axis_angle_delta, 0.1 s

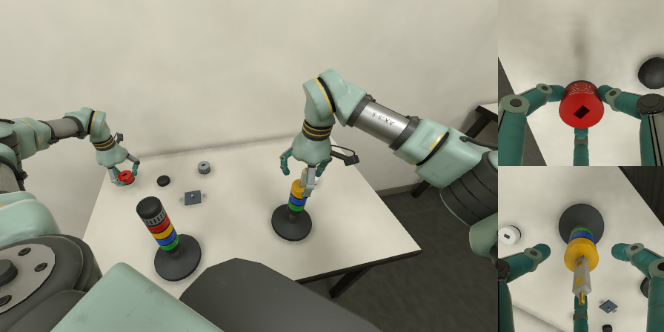R 493 87 969, 0 -1 -100, -80 60 0, 81, tips 0 -48 146, 42 24 146, -42 24 147. L 344 697 806, 0 0 -100, 89 -46 0, 44, tips 0 30 146, 25 -15 146, -27 -15 146. Base. Head 28 45. Camera 95 40 1394, 62 33 -71, 47 -88 0

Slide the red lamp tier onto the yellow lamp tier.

right position: 0.0 -0.1 4.4; rotation: -0.14 0.93 0.34 0.1; gripper: 8.1; thumb: 0.0 0.0 0.0; index: 0.0 0.0 0.0; middle: -0.1 0.0 0.0
left position: 0.7 -1.2 4.8; rotation: -0.11 0.13 0.99 0.5; gripper: 2.9; thumb: 0.0 -1.7 -0.6; index: -2.2 1.3 -1.1; middle: 2.2 1.2 -1.0
base: 0.0 0.0 0.0
